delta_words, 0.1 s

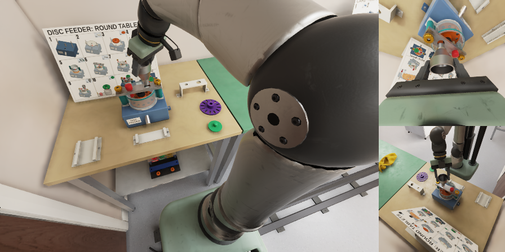R -160 269 463, -44 87 24, -48 0 -88, 57. Base. Camera 485, 0 79 62, 100 0 0

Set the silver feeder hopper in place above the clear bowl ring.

R down 2 close 10 B500500500
